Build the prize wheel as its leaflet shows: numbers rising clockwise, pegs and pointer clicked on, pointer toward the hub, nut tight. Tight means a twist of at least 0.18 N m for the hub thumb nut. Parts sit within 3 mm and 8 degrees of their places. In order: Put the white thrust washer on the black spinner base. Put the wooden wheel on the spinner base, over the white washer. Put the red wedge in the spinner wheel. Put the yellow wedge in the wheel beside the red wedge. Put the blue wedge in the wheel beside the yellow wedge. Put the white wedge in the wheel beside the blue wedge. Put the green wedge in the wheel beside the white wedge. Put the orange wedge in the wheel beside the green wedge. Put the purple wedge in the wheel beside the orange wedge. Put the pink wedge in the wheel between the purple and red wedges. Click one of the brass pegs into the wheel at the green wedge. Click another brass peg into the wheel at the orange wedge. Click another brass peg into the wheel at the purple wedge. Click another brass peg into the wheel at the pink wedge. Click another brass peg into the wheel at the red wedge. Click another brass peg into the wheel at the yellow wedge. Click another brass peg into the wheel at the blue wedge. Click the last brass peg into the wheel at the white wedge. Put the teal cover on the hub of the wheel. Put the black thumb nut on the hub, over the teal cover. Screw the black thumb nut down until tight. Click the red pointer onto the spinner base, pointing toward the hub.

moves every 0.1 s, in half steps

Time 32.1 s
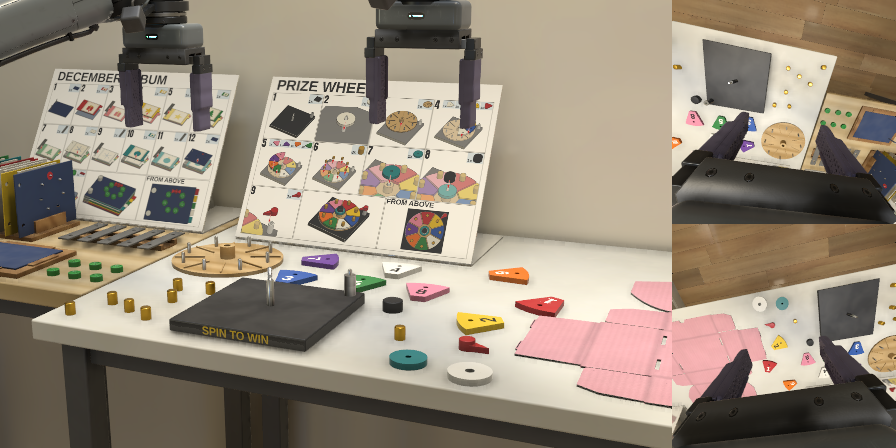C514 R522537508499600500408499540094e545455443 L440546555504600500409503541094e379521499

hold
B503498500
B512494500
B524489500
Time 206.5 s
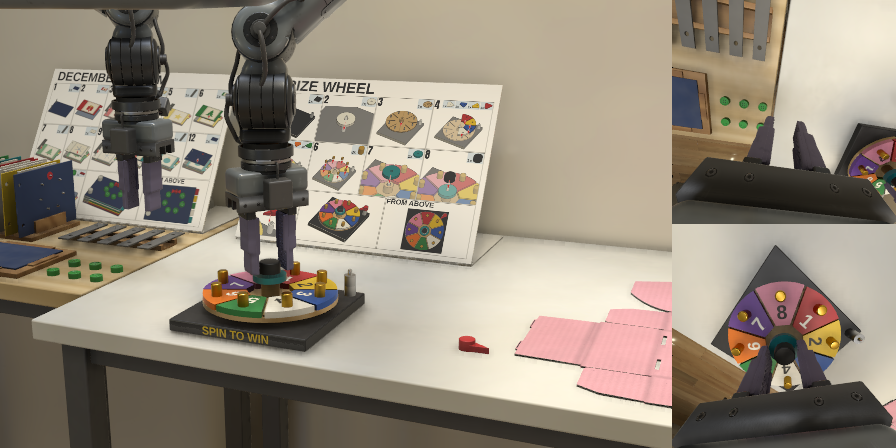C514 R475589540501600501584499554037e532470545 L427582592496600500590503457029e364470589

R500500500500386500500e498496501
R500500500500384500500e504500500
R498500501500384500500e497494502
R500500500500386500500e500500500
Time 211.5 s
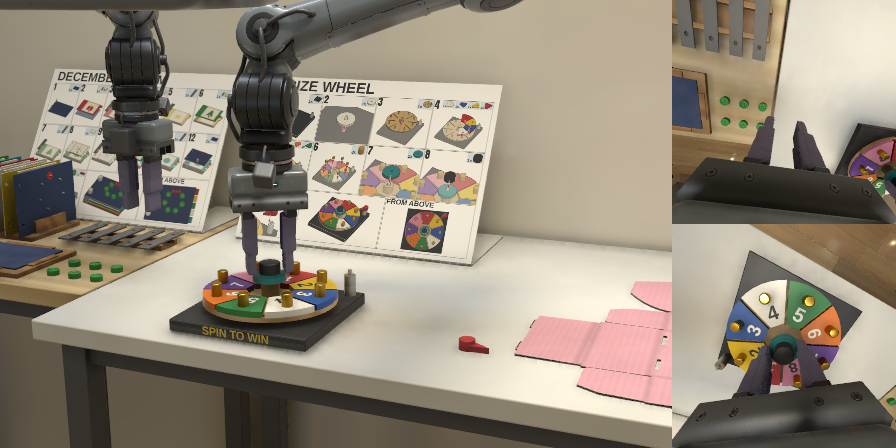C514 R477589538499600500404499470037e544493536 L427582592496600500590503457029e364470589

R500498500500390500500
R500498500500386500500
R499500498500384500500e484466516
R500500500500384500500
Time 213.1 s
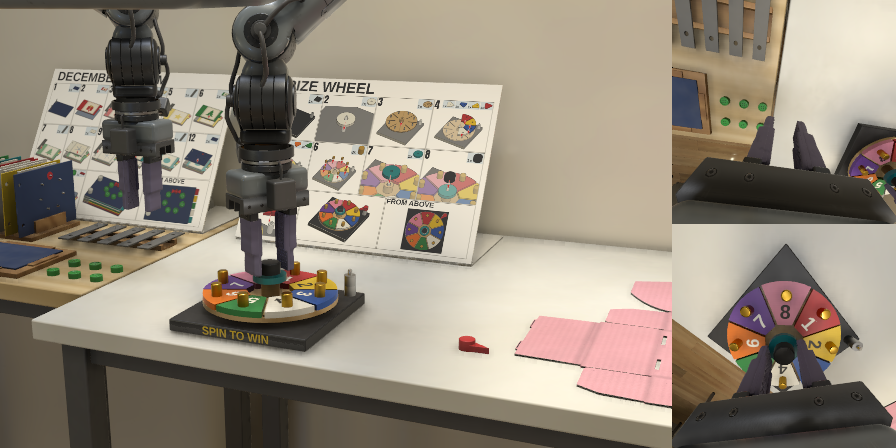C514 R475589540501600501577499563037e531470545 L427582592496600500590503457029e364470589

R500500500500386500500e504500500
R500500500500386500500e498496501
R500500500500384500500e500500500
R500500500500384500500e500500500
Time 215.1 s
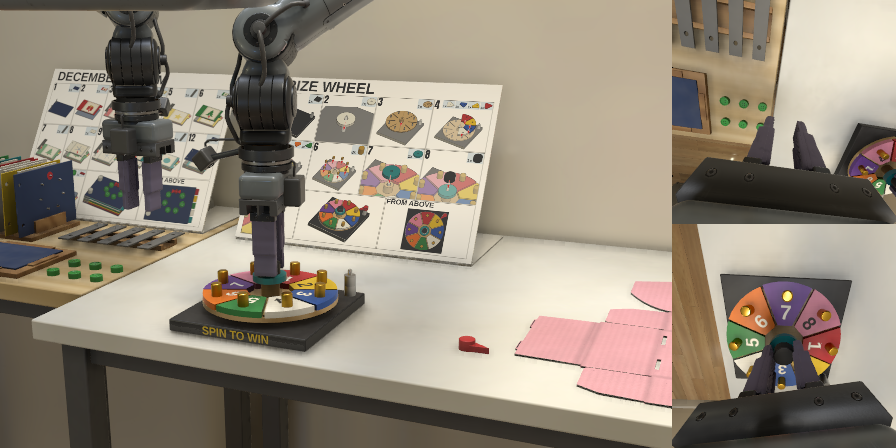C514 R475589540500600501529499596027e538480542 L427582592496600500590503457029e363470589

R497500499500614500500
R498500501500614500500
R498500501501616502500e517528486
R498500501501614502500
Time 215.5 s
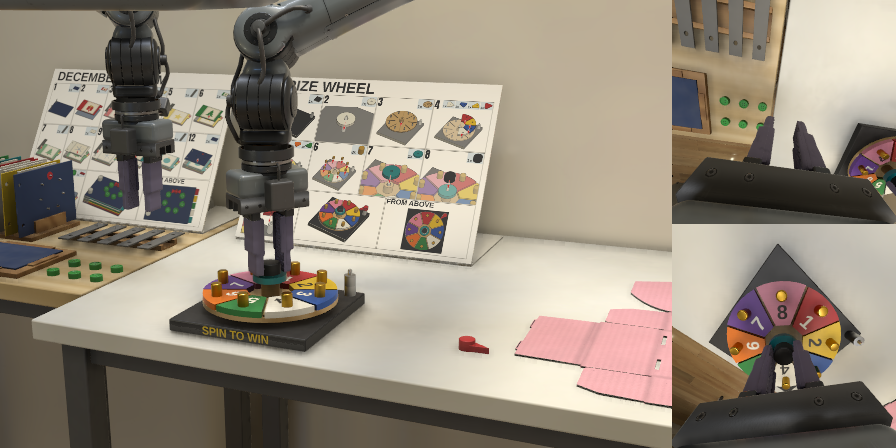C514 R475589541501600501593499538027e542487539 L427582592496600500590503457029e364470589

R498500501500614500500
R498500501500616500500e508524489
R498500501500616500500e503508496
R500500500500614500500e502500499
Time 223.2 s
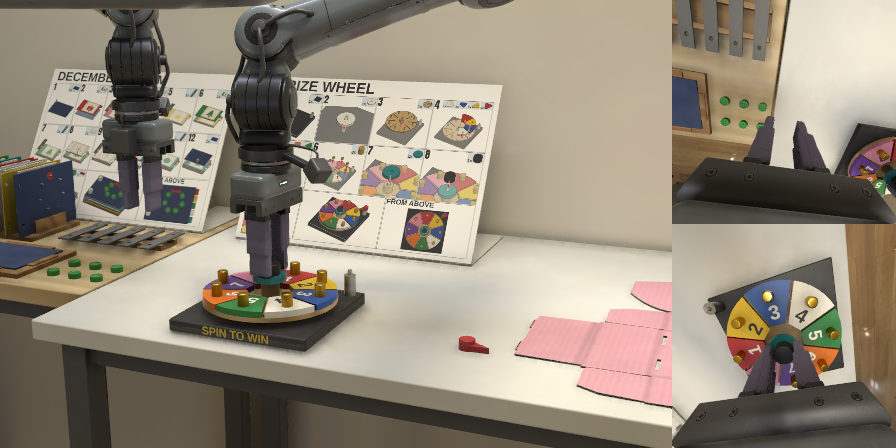C514 R477589539500600499449499414027e544493536 L427582592496600500590503457029e364470589

hold
hold
R500500500500502500515
R500500500500502500512
hold
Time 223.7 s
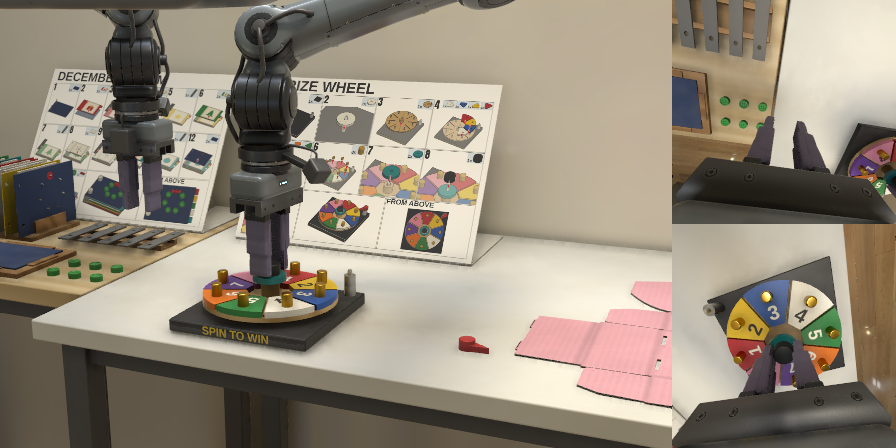C514 R477589539500600499449499414030e544493536 L427582592496600500590503457029e364470589

hold
hold
hold
R500486500e498480508
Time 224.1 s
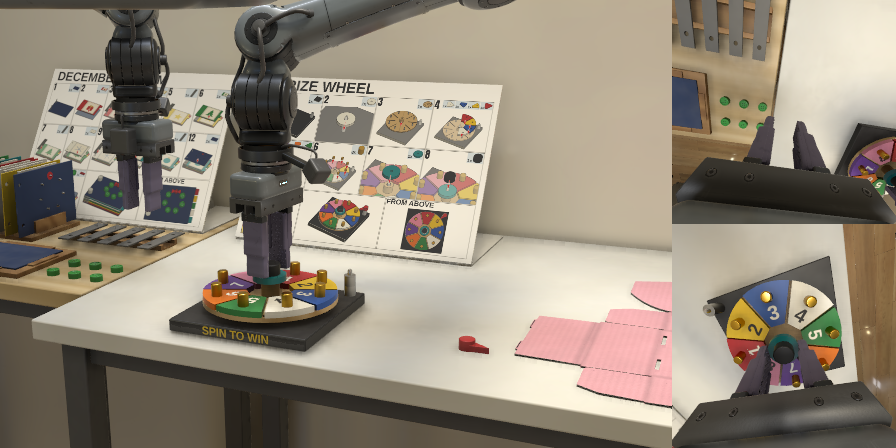C514 R477589539500600499448499414039e544493536 L427582592496600500590503457029e364470589

R501462502e496450518
R505458502500484500496e502448515
R515478494500456500500e507466505
R531496482498428501500
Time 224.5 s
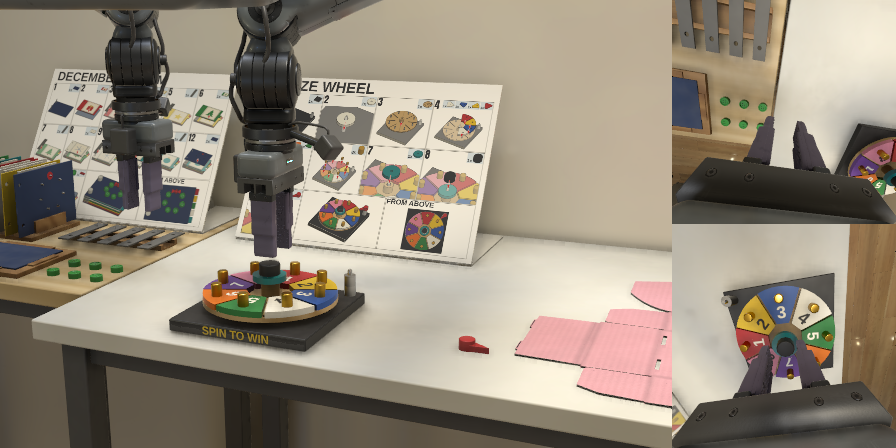C514 R480583539500600499470499405035e544484539 L427582592496600500590503457029e364470589

R550500474498404501500
R572500469500390500500
R586500461500386500500e565458468
R591502458500388500500e568454462
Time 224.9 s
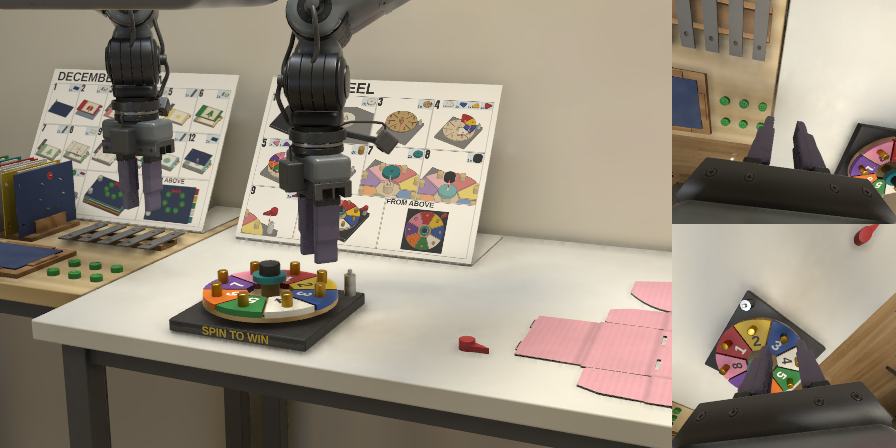C514 R496583532500600499550499414035e556476533 L427582592497600500590503457029e363470589

R591502458500392500500
R588502457500396500500
R587500458500400500500
R584500462500404500500e561464438
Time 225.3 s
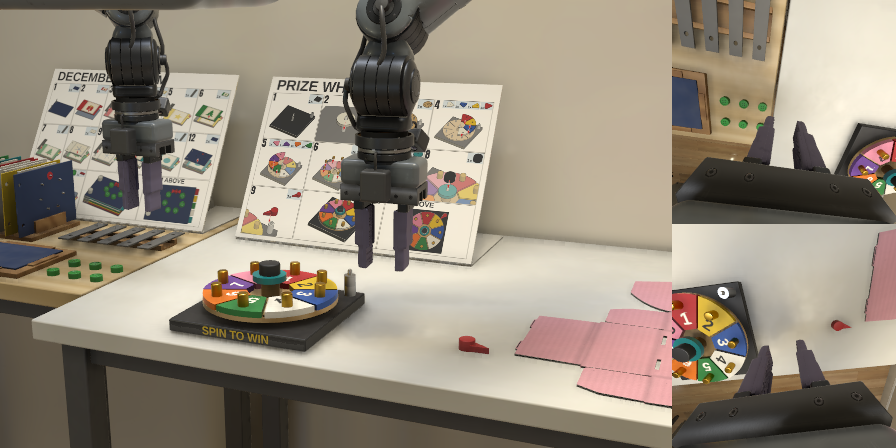C514 R515583523501600500597499474035e572469521 L427582592497600500590503457029e363470589

R580512467500406500500
R575524467500408500500
R566534467500408500500
R556546473500406500500e533522445
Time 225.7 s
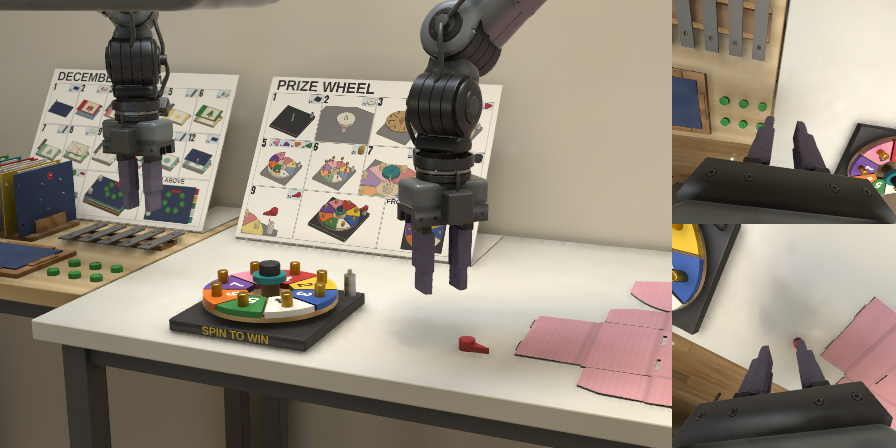C514 R530589516501600501590499544035e583465508 L427582592497600500590503457029e363470589

R546550479500408500500e529540442
R533542486500428500500e525540447
R518530492500452500500e518538455
R508516498500476500500
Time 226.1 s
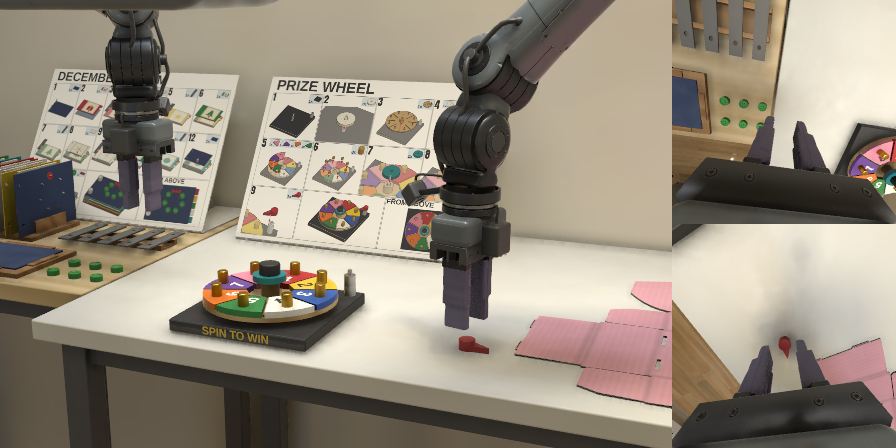C514 R535597512500600500560500580035e588474496 L427582592497600500590503457029e363470589

hold
hold
hold
R501524502500504500500e501530486
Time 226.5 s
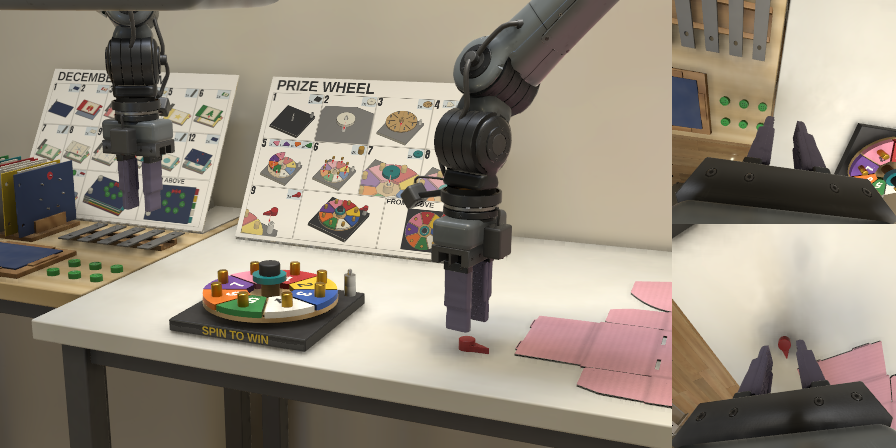C514 R535598513500600501559499581035e588475496 L427582592496600500590503457029e364470589

R501546502500508500500e502552476
R499536498500506500500e502542478
R500514500e501520486
R501504502e501508493
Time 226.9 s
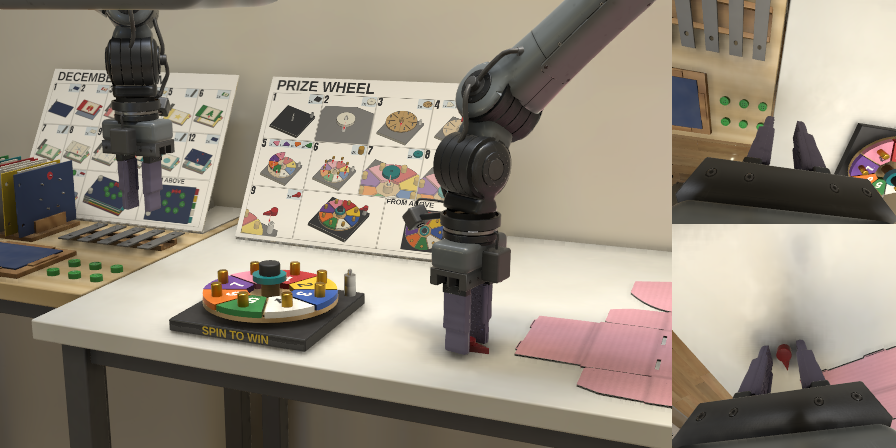C514 R536604513500600500562499578035e588483492 L427582592496600500590503457029e364470589

hold
hold
R500500500500500500465
R500500500
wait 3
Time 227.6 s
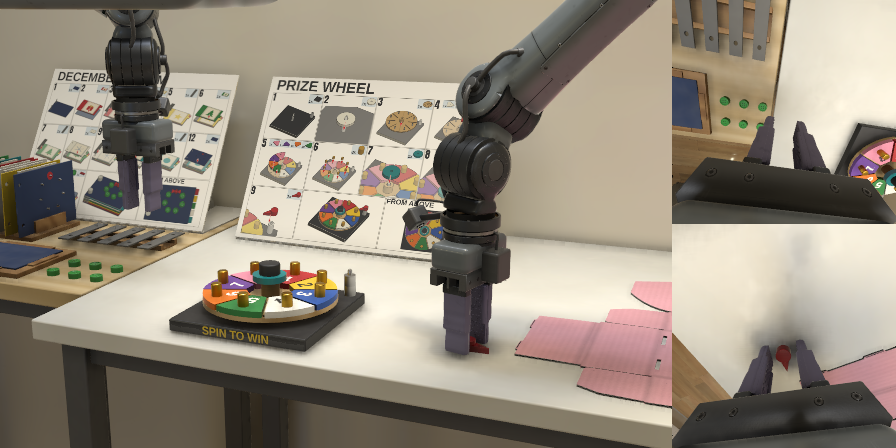C514 R536605513500600501562499578028e588483491 L427582592496600500590503457029e364470589

hold
hold
hold
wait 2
R489468509500524500500e507504480
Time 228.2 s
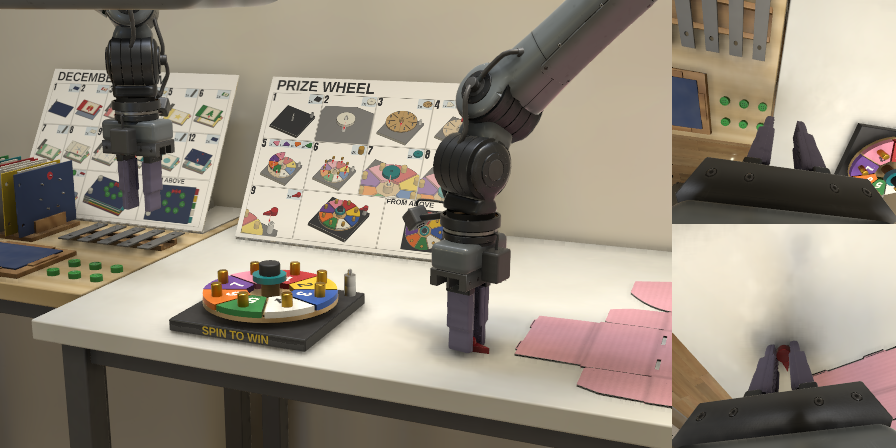C514 R535604513501600500564499577019e588483491 L427582592496600500590503457029e364470589

R478438522500552500500e508502477
R468432534500572500500
R460436548500584500500
R449450561499592498500
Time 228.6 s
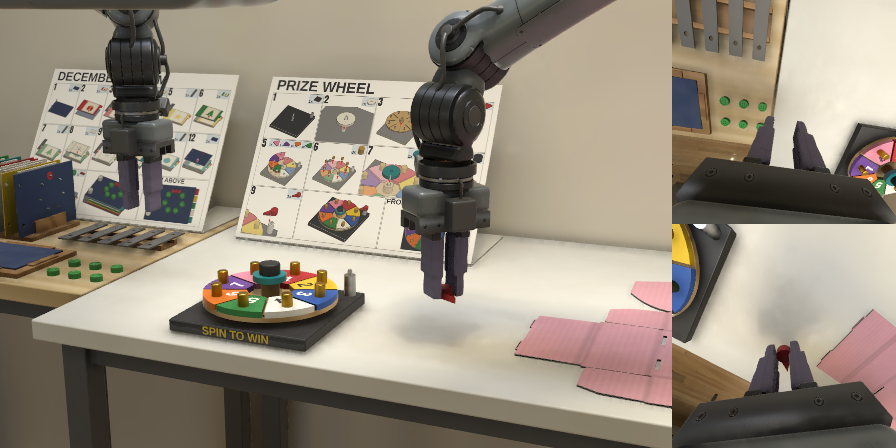C514 R528589522501600501596499529019e588483492 L427582592496600500590503457029e364470589

R435468573499596498500e457510591
R425484583500600500500e444516596
R421494588500608500500e435524592
R423500584500612500500e430530580
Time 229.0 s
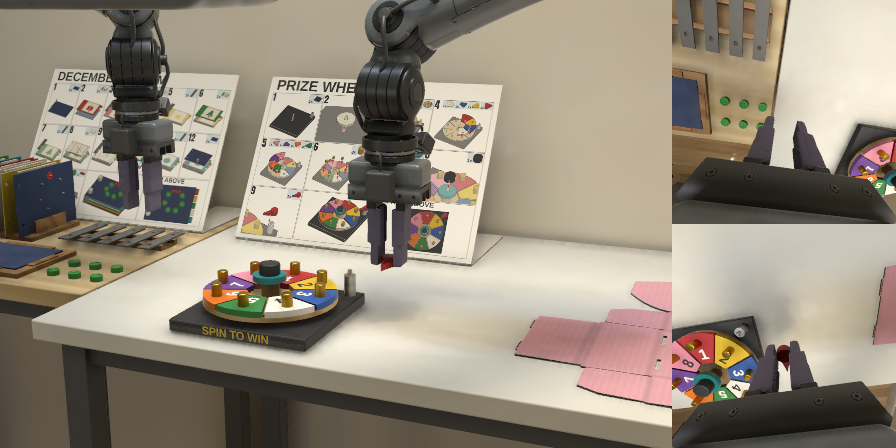C514 R513586541501600499588499452019e576486512 L427582592496600500590504457029e364470589

R433502569500612500500e438520565
R451500552502602499500e451502551
R473500534502570499500e470500528
R486504517500538500500e485506511
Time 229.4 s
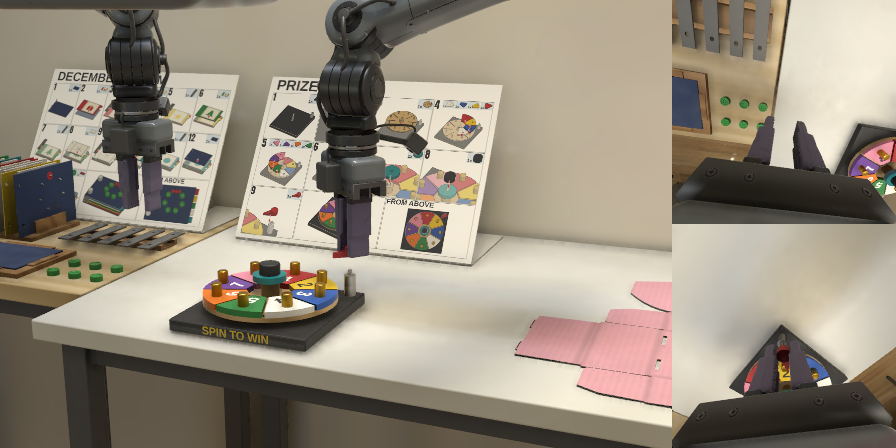C514 R504586550501600499542499409019e565489523 L427582592496600500590503457029e364470589

R495516503500516500500e494512501
R497520499e497512499
R500512500e499508498
R500504500e502500499
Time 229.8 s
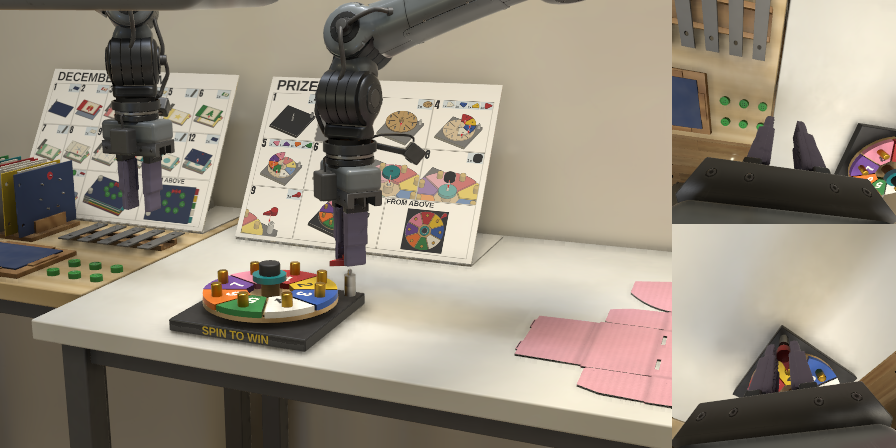C514 R504589551501600499538499407019e564491523 L427582592496600500590503457029e364470589

R500500500500502500500
hold
R500500500
hold
R500502500
R500506500
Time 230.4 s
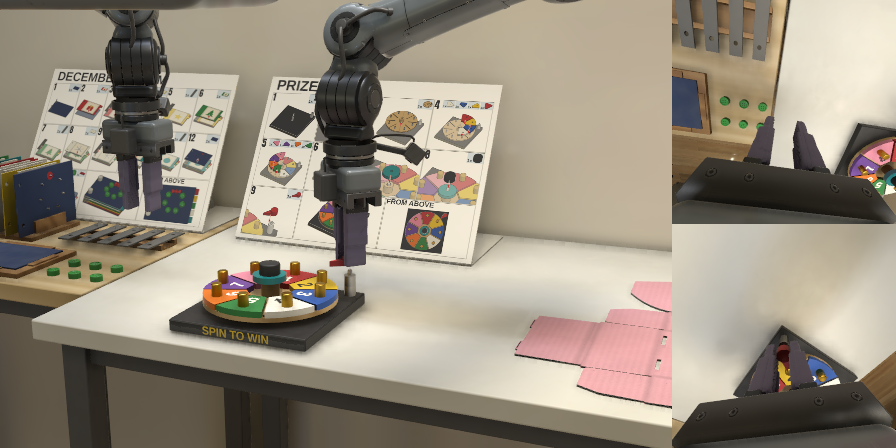C514 R504590551501600499537499407019e564491524 L427582592496600500590503457029e364470589

R500514500
R500516500
R500510500
hold
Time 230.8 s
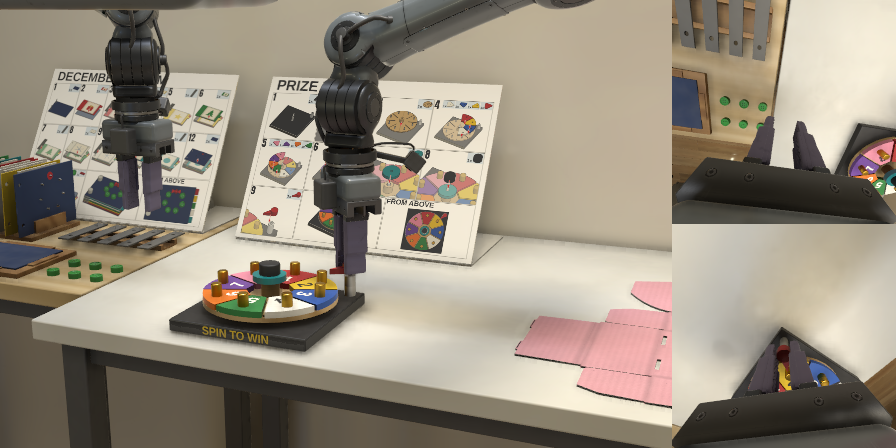C514 R504592551501600499537499407019e563493523 L427582592496600500590503457029e364470589

hold
R500504500
R500506500
R500508500
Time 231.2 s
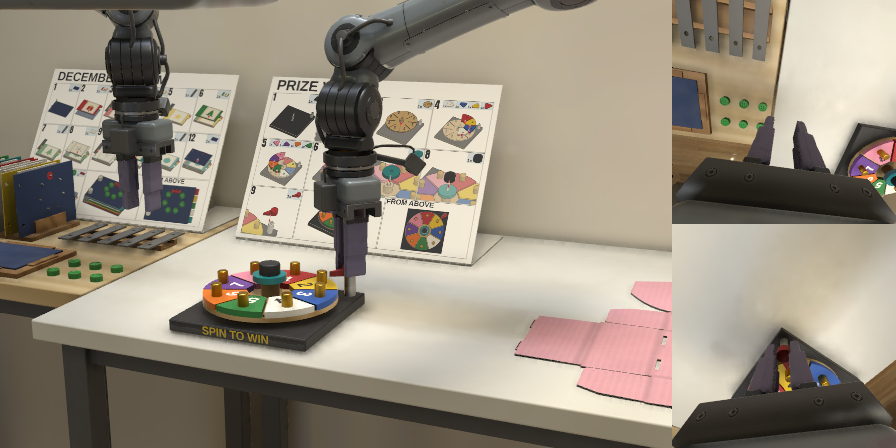C514 R503593551501600499537499407019e563493523 L427582592496600500590503457029e364470589

R500508500
hold
hold
R500504500500500500500
R500500500500500500514
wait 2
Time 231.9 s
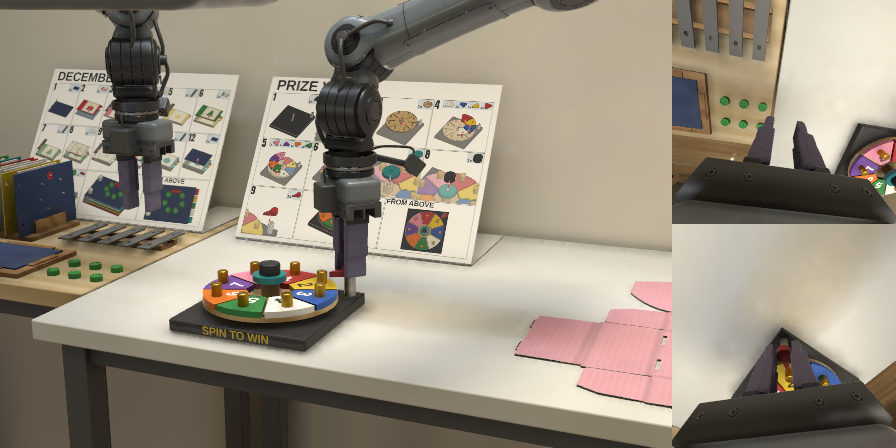C514 R503593551501600499537499407030e563493523 L427582592496600500590503457029e364470589

R500498500
R500494500
R500472500
R503452501
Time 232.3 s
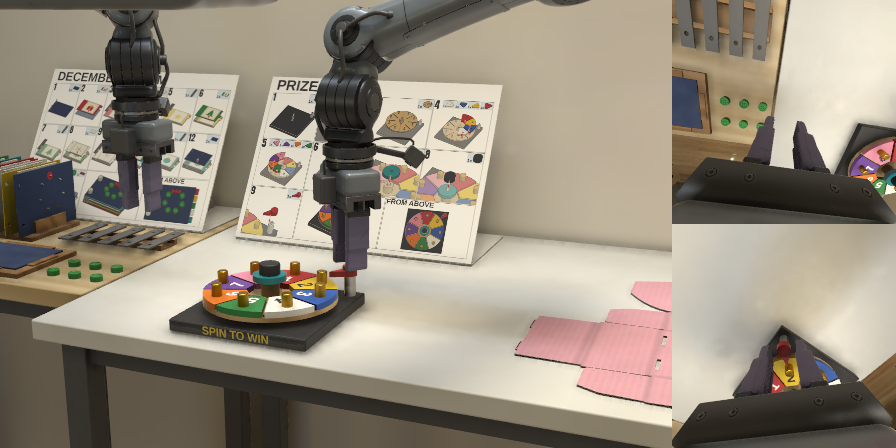C514 R503589551501600499537499407033e564492523 L427582592496600500590503457029e364470589

R517460497
R537476493
R571470488
R601456484
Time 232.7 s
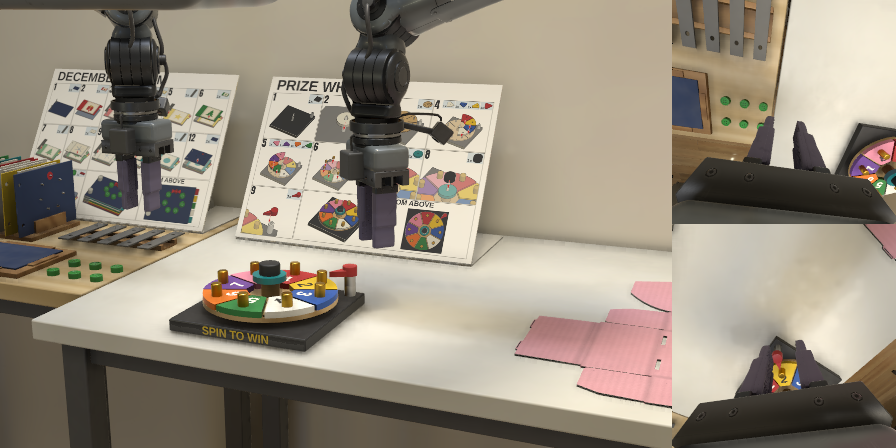C514 R515581549501600499537499407033e572486518 L427582592496600500590503457029e363470589

R613450480e575446421
R605454482e563446424
R576462487e543456442
R546472492e522460469
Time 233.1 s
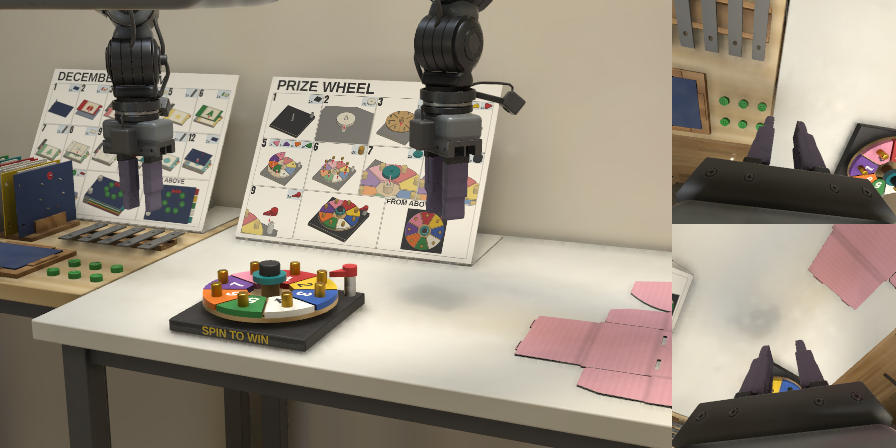C514 R535571545500600499537499407033e585475502 L427582592497600500590503457029e363470589

R521486497e509476488
Re502490499
hold
hold
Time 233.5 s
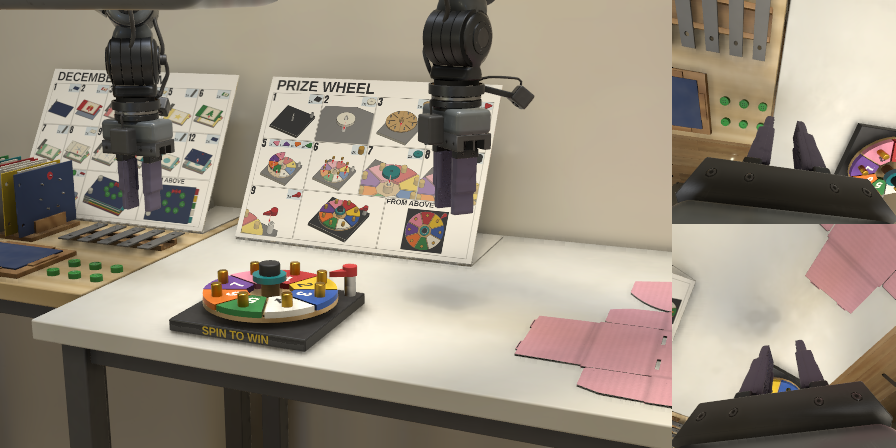C514 R537570545501600499537499407033e586472501 L427582592496600500590503457029e364470589

hold
hold
hold
hold
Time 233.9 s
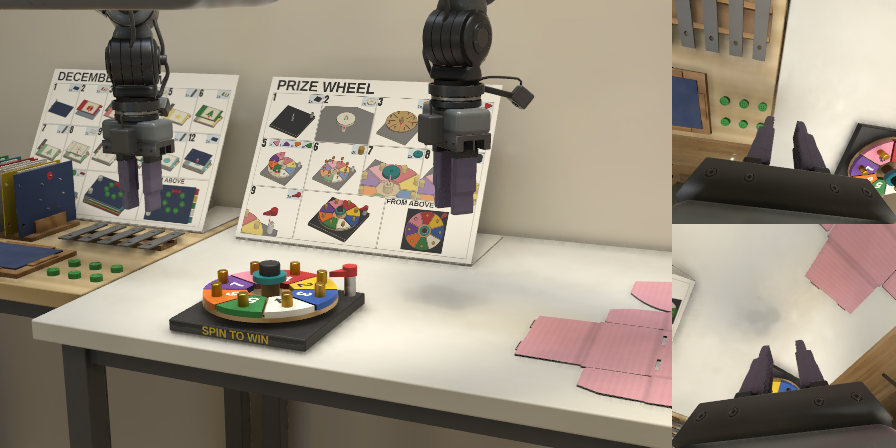C514 R537570545501600499537499407033e586472501 L427582592496600500590503457029e364470589

hold
hold
hold
hold
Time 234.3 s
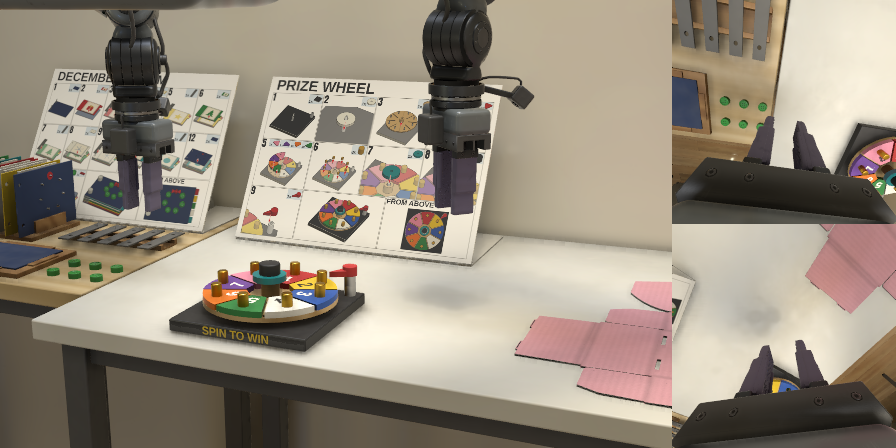C514 R537570545501600499537499407033e586472501 L427582592496600500590503457029e364470589

done
